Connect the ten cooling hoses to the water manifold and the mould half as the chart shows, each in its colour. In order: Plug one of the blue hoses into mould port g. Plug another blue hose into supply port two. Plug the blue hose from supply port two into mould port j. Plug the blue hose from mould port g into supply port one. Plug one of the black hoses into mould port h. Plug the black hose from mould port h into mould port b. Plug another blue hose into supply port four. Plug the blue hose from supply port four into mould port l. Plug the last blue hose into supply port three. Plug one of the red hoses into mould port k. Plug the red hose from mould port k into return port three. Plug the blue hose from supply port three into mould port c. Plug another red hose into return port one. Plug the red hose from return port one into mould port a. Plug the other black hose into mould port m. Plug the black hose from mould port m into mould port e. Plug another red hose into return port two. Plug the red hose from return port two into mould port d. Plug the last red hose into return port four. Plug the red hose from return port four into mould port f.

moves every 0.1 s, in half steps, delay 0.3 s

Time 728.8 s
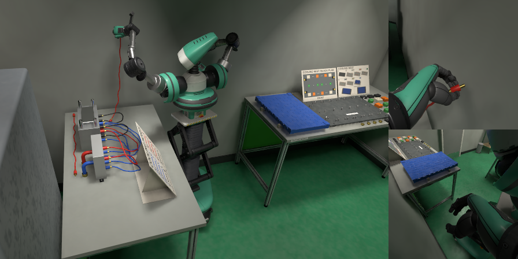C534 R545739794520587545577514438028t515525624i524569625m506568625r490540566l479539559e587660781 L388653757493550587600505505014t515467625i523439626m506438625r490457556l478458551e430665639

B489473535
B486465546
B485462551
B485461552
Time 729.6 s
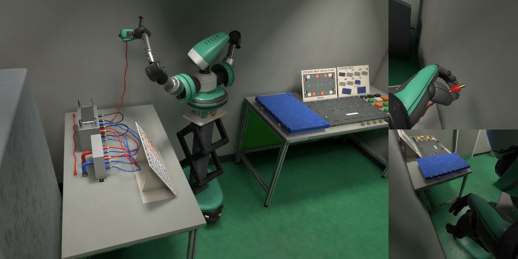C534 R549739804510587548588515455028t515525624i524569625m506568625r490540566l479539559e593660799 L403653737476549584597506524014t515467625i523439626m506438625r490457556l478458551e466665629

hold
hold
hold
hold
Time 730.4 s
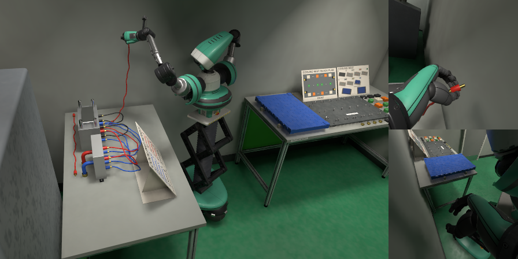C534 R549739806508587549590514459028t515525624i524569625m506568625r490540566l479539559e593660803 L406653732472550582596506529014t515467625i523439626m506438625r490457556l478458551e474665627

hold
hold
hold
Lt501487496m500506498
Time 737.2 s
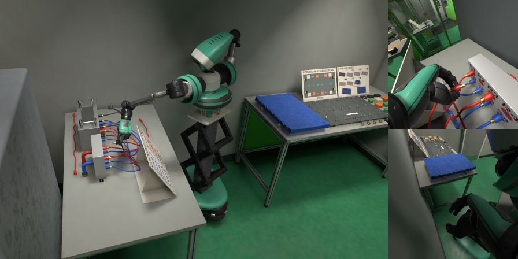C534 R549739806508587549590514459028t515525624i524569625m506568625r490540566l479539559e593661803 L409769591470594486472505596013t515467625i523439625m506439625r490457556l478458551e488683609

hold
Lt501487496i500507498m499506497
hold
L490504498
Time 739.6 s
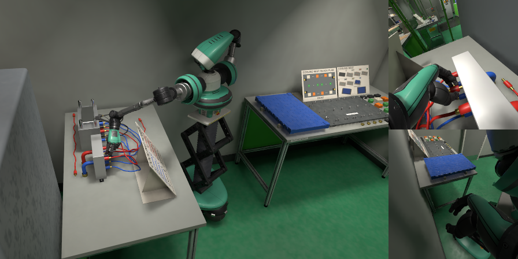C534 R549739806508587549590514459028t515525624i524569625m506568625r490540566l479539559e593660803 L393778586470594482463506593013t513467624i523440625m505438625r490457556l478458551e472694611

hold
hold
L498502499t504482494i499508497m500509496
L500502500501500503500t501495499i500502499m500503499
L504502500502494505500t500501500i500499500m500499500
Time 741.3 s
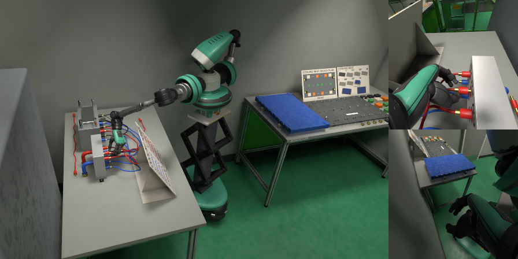C534 R549739806508587549590514459028t515525624i524569625m506568625r490540566l479539559e593660803 L399780587458587475430486570024t514473624i524434625m506434625r490459560l478460554e474695609

Lr500500502l501501503
Lt500496500i500502501m500502501r500499503l500499503
Lt500494500i500504501m500504501
Lt500494500i500505500m500505500
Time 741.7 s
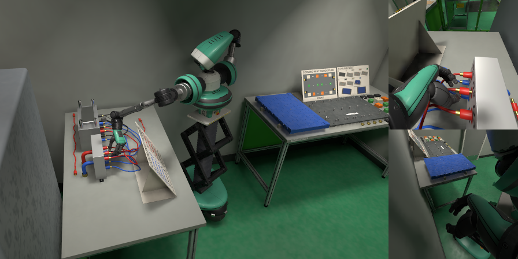C534 R549739806508587549590514459028t515525624i524569625m506568625r490540566l479539559e593660803 L400780587458587474429486569025t515473625i524434625m506434625r490461564l479462557e474695609

Lt500494500i500507500m500506500
Lt501494500i500507500m500506500
Lt501499500i500506500m500506500
Li500507499m500507499
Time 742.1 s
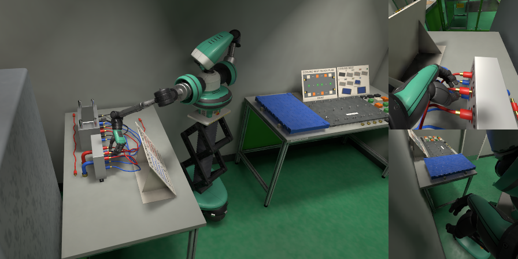C534 R549739806508587549590514459028t515525624i524569625m506568625r490540566l479539559e593660803 L400780587458587474429486569014t514468625i524439626m506439626r490460566l479461560e474695609

Li500507499m500507499
Li500506499m500507499
Li500503500m500507499
Lt501497499i499499500m500508499
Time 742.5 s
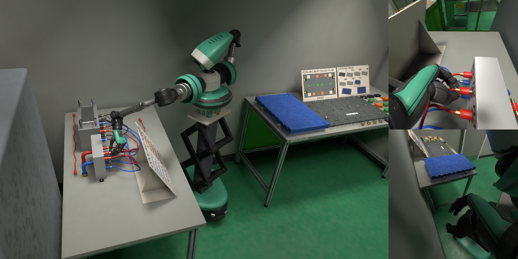C534 R549739806508587549590514459028t515525624i524569625m506568625r490540566l479539559e593660803 L400780587458587474429486569009t514469625i524447626m507444626r490460566l479461560e474695609

Lt501490498i499502499m499504498
Lt502484496i498505498m499506496r500500498l500500498
Lt502479494i498508497m498508495r500500497l501500497
Lt503480494
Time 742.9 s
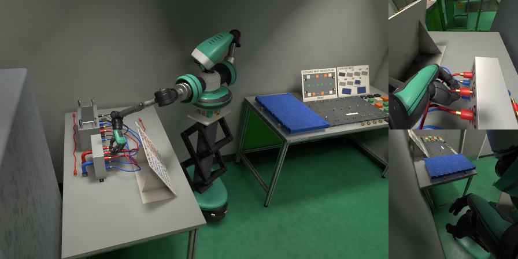C534 R549739806508587549590514459028t515525624i524569625m506568625r490540566l479539559e593660803 L400780587458587474429486569008t514471625i524449625m507448627r490460566l479461560e474695609

Lr500500497l501499497
Lr500500497
Ll500500498
Lr500500497l500500498
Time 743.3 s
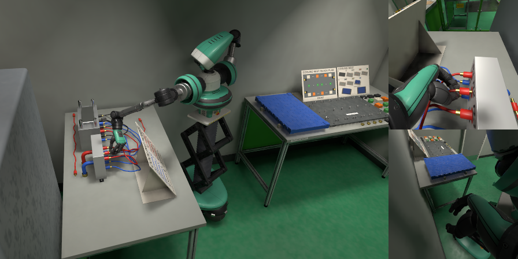C534 R549739806508587549590514459028t515525624i524569625m506568625r490540566l479539559e593660803 L400780587458587474429486569005t513468625i524450625m505447626r490460562l479460556e474695609

L493500497
L487500495r500499497l500499498
L481500495
L478502496
L476504495r500499498l500499498
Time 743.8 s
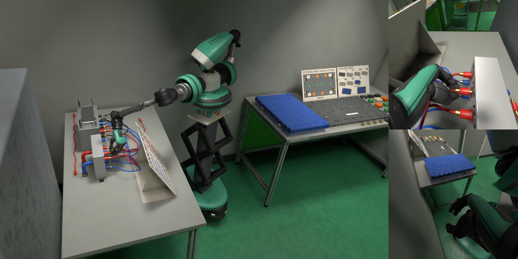C534 R549739806508587549590514459028t515525624i524569625m506568625r490540566l479539559e593660803 L400780587458587474429486569004t513467625i524450625m505447626r490460559l479460553e474695609

L477504493
L478502496
L479500498r499498499
L486498499
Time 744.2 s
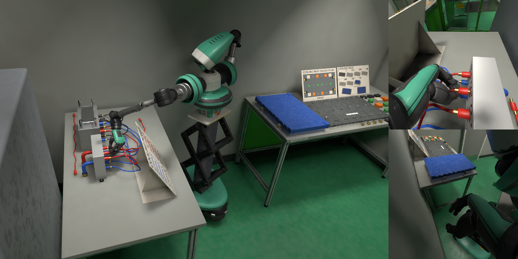C534 R550739806508587549590515459028t515525624i524569625m506568625r490540566l479539559e593660803 L398780587459587474429486569004t512466625i524449626m505447626r490459557l478459551e472696610

L487498495
L488500491
L488504491
L487504495
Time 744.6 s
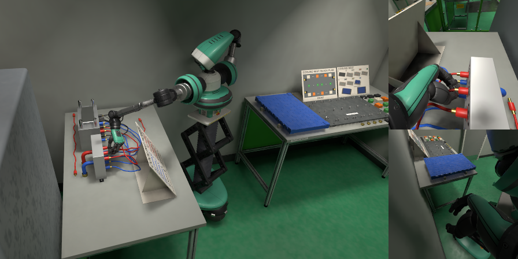C534 R549739806508587549590515459028t515525624i524569625m506568625r490540566l479539559e593660803 L397779587459587474429486569004t512465624i524448626m505446626r490457556l478458551e472696610

L486504497
hold
L486504497
hold
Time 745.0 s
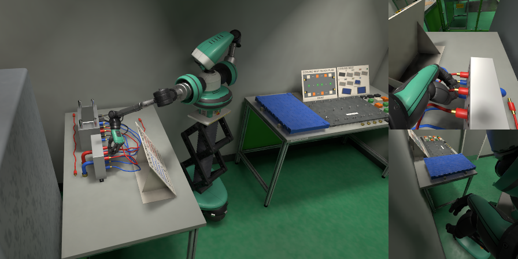C534 R550739806508587549590515459028t515525624i524569625m506568625r490540566l479539559e593660803 L397779586458587474429486569003t511466624i524449626m505446626r490457556l478458551e472696610

hold
L494504498
L503504499
L506504500
L508502501
L508502501500500500500
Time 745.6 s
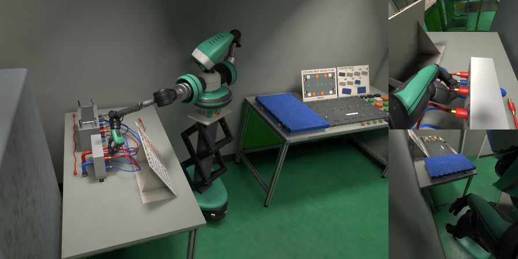C534 R549739806508587549590514459028t515525624i524569625m506568625r490540566l479539559e593660803 L398779586458587474429486569004t512466625i524449626m505446626r490457556l478458551e473695610

hold
hold
hold
Lt504485495i498506498m500507496r500500501l500500501
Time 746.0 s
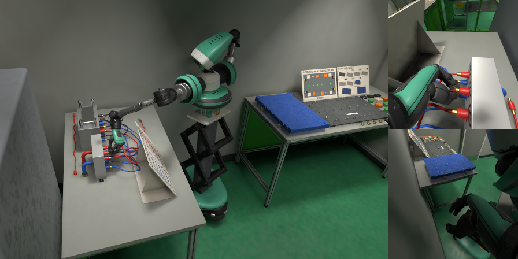C534 R549739806509587549590514459028t515525624i524569625m506568625r490540566l479539559e593660803 L398779587457587474429486569004t512466625i524449626m505447626r490457556l478458551e473695609

Lt503494498i500497500m501498498r500500503l501501503
Lt503504499i500488500m501488499r500502507l501502507
Lt502508499i500488499m500486499r500502508l500502504
Lt501508500i500485500m500487500r500502506
Li500491500m500494500l500500502
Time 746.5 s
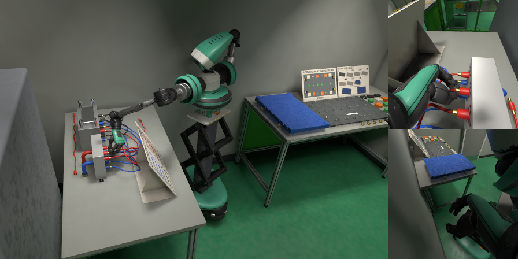C534 R549739806509587549590514459028t515525624i524569625m506568625r490540566l479539559e593660803 L398780587457587474429486569007t514467625i524447626m506444626r490457558l478459553e474695609

Lm500499500r500500502
Lt500500501r500500501
L504490501t500499500l500500502
L509474504
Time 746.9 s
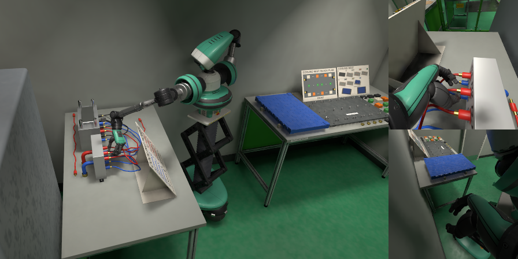C534 R549739806508587549590514459028t515525624i524569625m506568625r490540566l479539559e593660803 L399780586458587474429486569030t515475624i524432625m506431625r490460565l478461558e474695609

L514450503502504501500l501500501e533482492
L516424504502508501500e547474490
L512402503502512501500e552466493
L506392500500516500500e551464496
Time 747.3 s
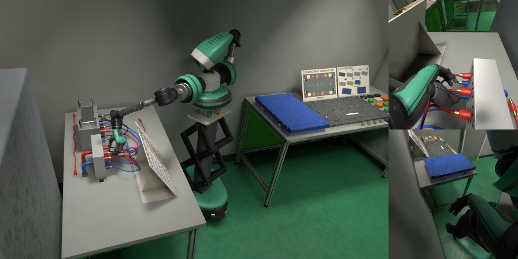C534 R549739806509587549590514459028t515525624i524569625m506568625r490540566l479539559e593660803 L400776587458587474429486569028t515474624i524431625m506431625r490460566l478461559e477692609

L501388498503518499500e549468500
L501388498503520499500e547474501
L501388503503520499500e544476502
L503388514502524501500e542478503
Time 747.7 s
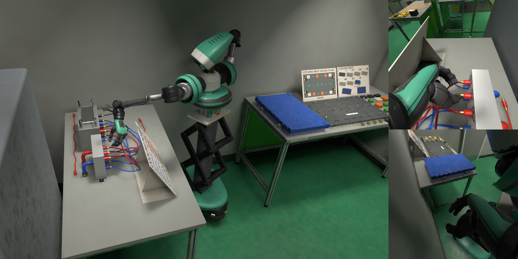C534 R549739806508587549590514459028t515525624i524569625m506568625r490540566l479539559e593660803 L402756588455587479436485575028t515474624i524431625m506431625r490460566l479460559e488685607

L506406539503528499500
L512432569503532499500e536502495
L515460594503534499500e529520488
L515482605504534500500e520520488
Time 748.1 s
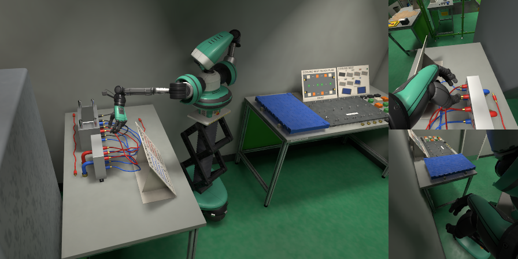C534 R549739806509587549590514459028t515525624i524569625m506568625r490540566l479539559e593661803 L402733590453587488449484584028t515474624i524431625m506431625r490460566l479460559e497681608

L515496609505532498500e511512494
L515500609503532497500e503506497
L517502610503532497500e496506499
L516502612503532497500e488506497
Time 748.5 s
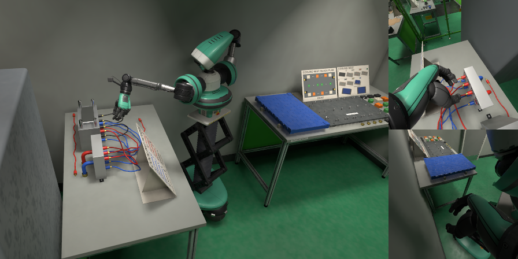C534 R549739806508587549590514459028t515525624i524569625m506568625r490540566l479539559e593660803 L406726609453588502470482594028t515474624i524431625m506431625r490460566l479460559e501684606

L516502612503532497500
L514502613503532497500
L514502611504532495500
L514502611504534495500
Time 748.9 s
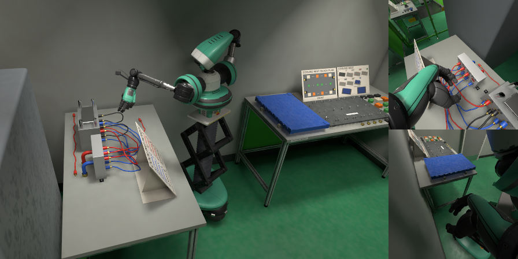C534 R549739806508587549590514459028t515525624i524569625m506568625r490540566l479539559e593660803 L410726632456589513491481598028t515474624i524431625m506431625r490460566l479460559e499685606

L514502611503534497500e451500509
L514500613503532497500
L515500614504532495500
L514502613504532495500e425508522
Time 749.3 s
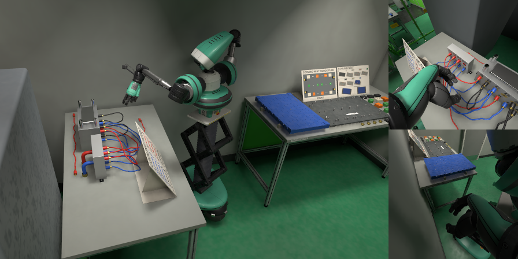C534 R549739806508587549590514459028t515525624i524569625m506568625r490540566l479539559e593660803 L413726655463590524513480597028t515474624i524431625m506431625r490460566l479460559e490685607

L514502611503532497500e429494532
L514502613503532497500e428488541
L514500613504532495500e434478547
L514502613504532495500e446464556
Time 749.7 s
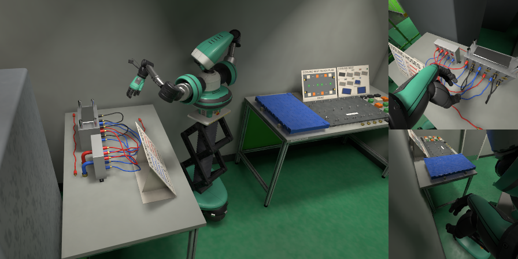C534 R549739806508587549590514459028t515525624i524569625m506568625r490540566l479539559e593661803 L417726679471590532534478591028t515474624i524431625m506431625r490460566l479460559e475685612

L512510610501534496500e455456560
L512524606501534496500e458462563
L510550590503532497500e457486550
L506580562503526497500e459510533
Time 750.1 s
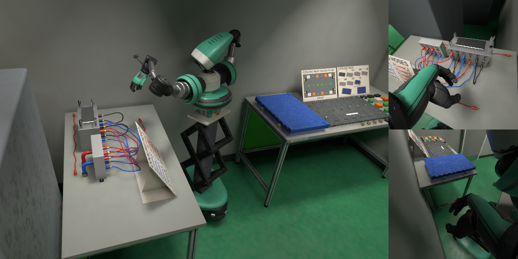C534 R549739806508587549590514459028t515525624i524569625m506568625r490540566l479539559e593660803 L421726702482591538553477581028t515474624i524431625m506431625r490460566l479460559e464678624

L500602532503522497500e466524517
L498612510503518497500e472532506
L497614501503514499500e473534504
L498616499501512498500
